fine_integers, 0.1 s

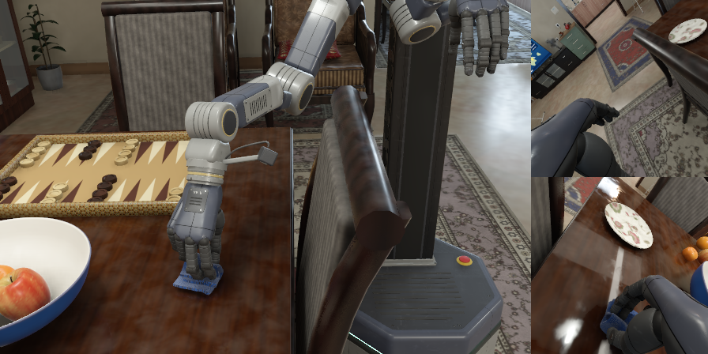R 611 -488 775, -8 2 -100, 96 -26 -8, 17, tips 15 31 124, 24 63 125, 6 64 125, -10 40 65, -21 39 59. L 424 -61 1057, 0 0 -100, -100 0 0, 96, tips 15 12 123, 21 -106 124, 4 -106 125, -13 -107 122, -28 -104 102. Camera 1323 -343 1316, -88 -6 -47, -4 100 -5
61087,-48822,77519,-24390,-18716,719,1748,1517,3095,12432,2353,6325,12521,600,6361,12461,-969,4039,6478,-2116,3891,5853,42399,-6079,105683,-22215,22210,43,9600,1508,1204,12307,2108,-10568,12423,401,-10622,12529,-1252,-10688,12155,-2813,-10439,10221

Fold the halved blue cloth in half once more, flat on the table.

61207,-48840,77440,-24487,-18787,639,1628,1507,3141,12374,2351,6294,12518,600,6362,12469,-972,4045,6465,-2090,3965,5887,42423,-6085,105672,-22214,22211,23,9600,1508,1204,12307,2108,-10568,12423,401,-10622,12529,-1252,-10688,12155,-2813,-10439,10221
